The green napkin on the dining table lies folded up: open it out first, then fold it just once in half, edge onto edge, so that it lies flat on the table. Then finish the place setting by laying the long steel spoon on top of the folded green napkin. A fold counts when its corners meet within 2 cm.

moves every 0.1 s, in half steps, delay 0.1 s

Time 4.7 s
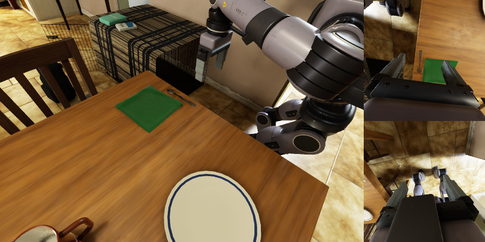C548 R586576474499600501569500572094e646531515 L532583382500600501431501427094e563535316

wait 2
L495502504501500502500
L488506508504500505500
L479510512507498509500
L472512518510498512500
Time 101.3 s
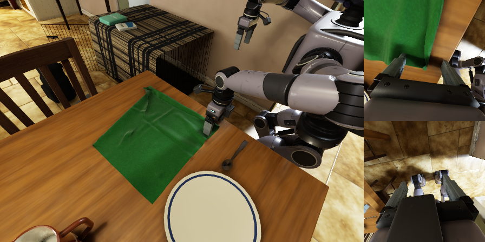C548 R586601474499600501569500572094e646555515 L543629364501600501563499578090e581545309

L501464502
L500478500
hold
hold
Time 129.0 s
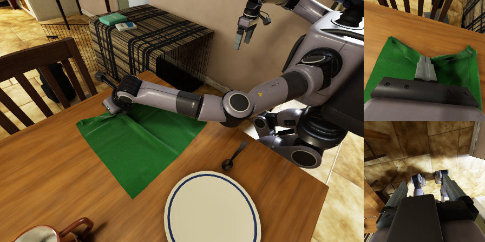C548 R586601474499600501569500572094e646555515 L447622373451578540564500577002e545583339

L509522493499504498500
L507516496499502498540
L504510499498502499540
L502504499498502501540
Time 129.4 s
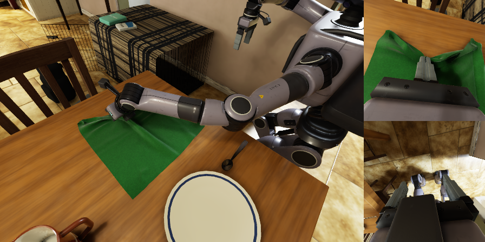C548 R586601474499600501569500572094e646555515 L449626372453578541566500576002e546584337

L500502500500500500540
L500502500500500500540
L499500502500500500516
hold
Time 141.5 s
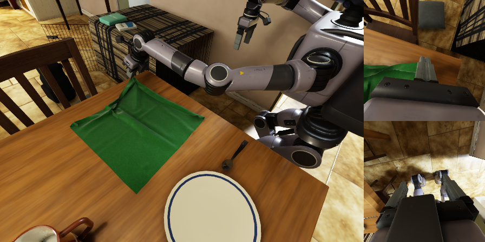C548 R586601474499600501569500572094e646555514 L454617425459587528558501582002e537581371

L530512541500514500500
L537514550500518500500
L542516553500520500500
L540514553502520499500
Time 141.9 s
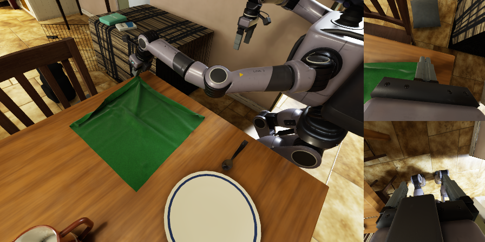C548 R586601474499600501569500572094e646555514 L459620432462587533565500576002e537584371

L533512543499516498500
L523508531499512498500
L513502517500508500500
hold
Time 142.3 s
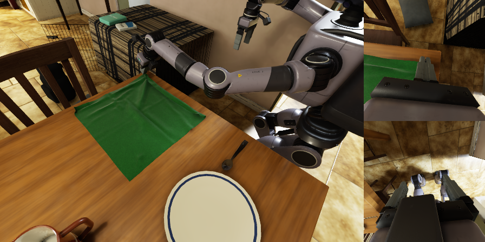C548 R586601474499600501569500572094e646555514 L466622441467587537574500567002e537586372

hold
hold
hold
L509502510500502500500
L521504523499504498500
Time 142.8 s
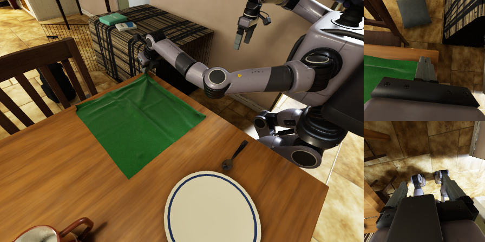C548 R586601474499600501569500572094e646555514 L467622442467587538575500566002e537586372

L533508534498508499500
L541508540497510497500
L543510542497510497500
L543512542495510497500
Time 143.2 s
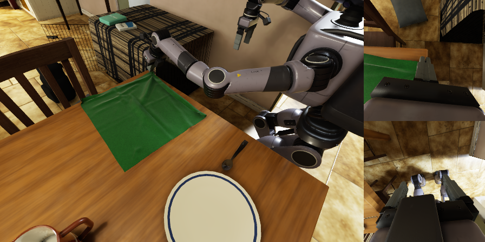C548 R586601474499600501569500572094e646555514 L474624450471588538579499562002e538587374

L541516540495510497500
L538516537497510497500
L532516531497510497500
L522512521
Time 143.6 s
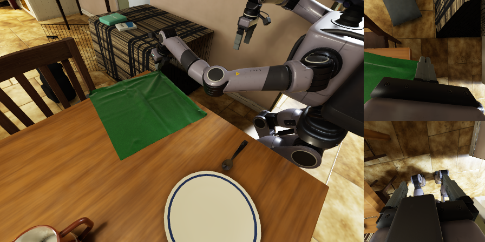C548 R586601474499600501569500572094e646555514 L483627458475589537583500556002e538588378

L513506511499504498500
L505502503500502500500
hold
hold
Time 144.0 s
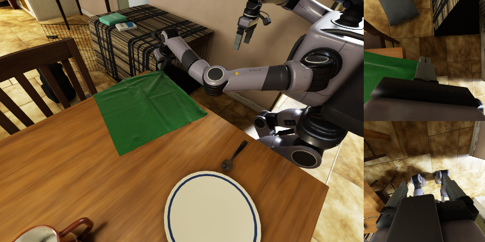C548 R586601474499600501569500572094e646555514 L485628460476590537584500554002e538589380

hold
hold
hold
hold
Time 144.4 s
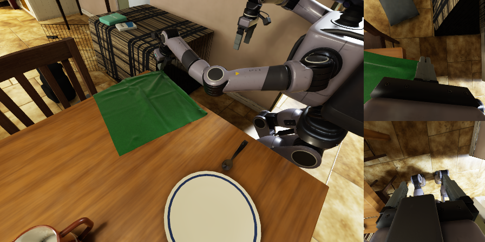C548 R586601474499600501569500572094e646555515 L485628460476590537584500554002e538589380

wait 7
L500500500500500500524
hold
hold
hold
hold
hold
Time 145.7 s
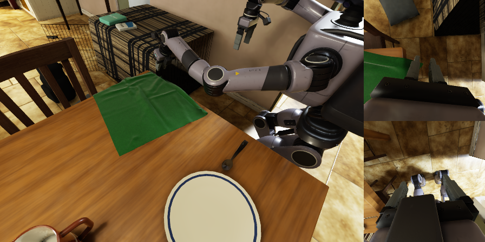C548 R586601474499600501569500572094e646555515 L485628460476590537584500554026e538589380

L500492500
L500474500
L501458496500498500500
L504452484498492499500
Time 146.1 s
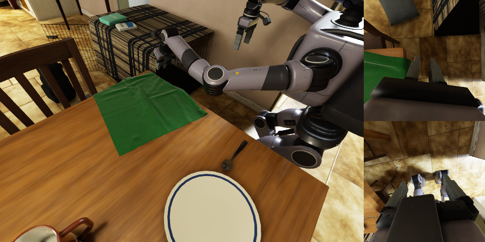C548 R586601474499600501569500572094e646555514 L485626460476590537584500554026e538588380

L506458469496484495500
L506472455496474493500
L507484444493466491500
L510490439493464491500
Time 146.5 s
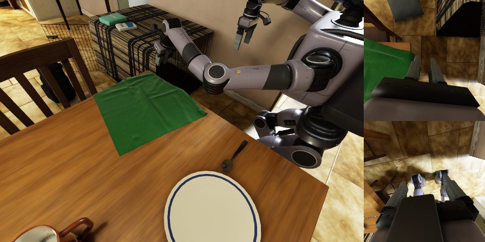C548 R586601474499600501569500572094e646555514 L486617454475591533577499563026e537585376

L510492439493466491500
L509494437493466491500
L510492439493466491500
L510492439493464491500
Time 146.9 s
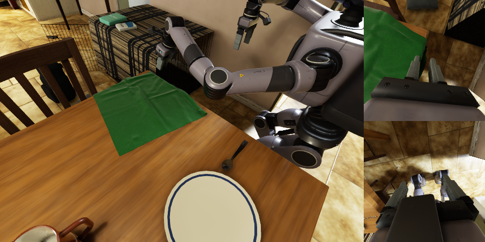C548 R586601474499600501569500572094e646555515 L488615441473594521559498581026e537584368

L512494438493464490540
L514496438493466491540
L515500442496466493540
L517504443498464492540
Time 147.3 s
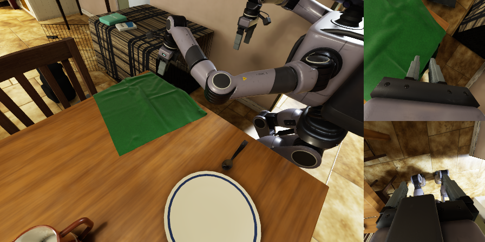C548 R586601474499600501569500572094e646555514 L490614428474596510536500593026e538583361

L522508444500464492540
L524508445500464494521
L524510445500464494500
L525510447500464494500
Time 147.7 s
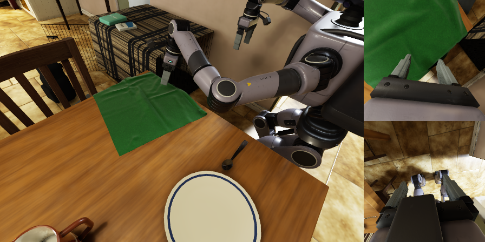C548 R586601474499600501569500572094e646555515 L494615416477597503510499599066e539583352

L525510447500464494500
L525510447501466496500
L524510445501466496500
L524510445500464494500
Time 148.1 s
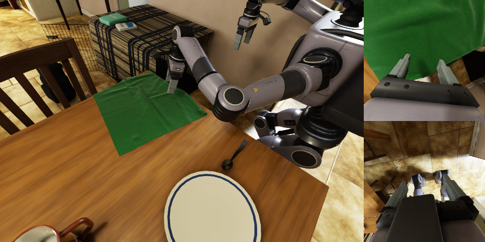C548 R586601474499600501569500572094e646555515 L499617404480598498484498599070e543582343

L524510445500464494500
L524510445500464494500
L521508450500466494500
L518506462501474496500
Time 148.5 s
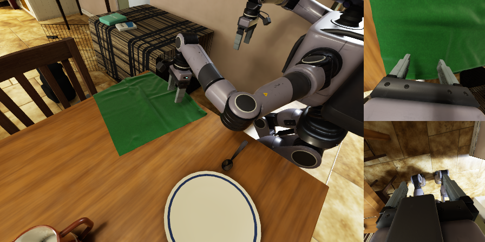C548 R586601474499600501569500572094e646555515 L505619393485599494458499591070e547580334

L511504474499482498500
L506502486499492498500
L501502496
hold
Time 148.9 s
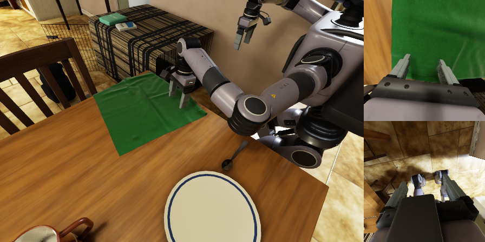C548 R586601474499600501569500572094e646555515 L507620387488599492446500584070e550578329

hold
L503514503504500493506
L505528505509500487500
L505536505510500485500
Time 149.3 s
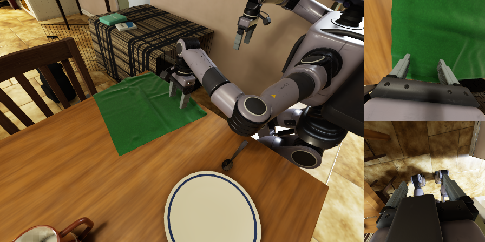C548 R586601474499600501569500572094e646555514 L507621387490599493446500584070e550578329

L505532503510500485500
L503520503
hold
hold
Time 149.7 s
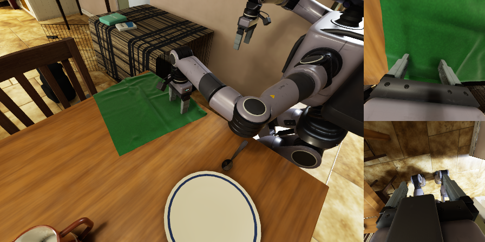C548 R586601474499600501569500572094e646555515 L508628388500600500446500584076e550579329

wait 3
L499502498
L499508498
L500512500
L500512500
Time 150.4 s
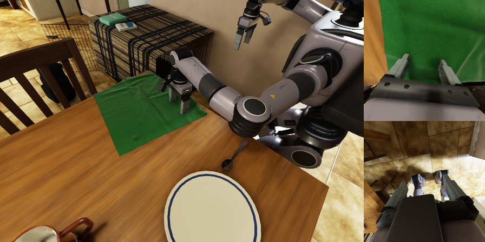C548 R586601474499600501569500572094e646555514 L508628387500600500446500584076e550579328

L501512502
L500500500
hold
hold
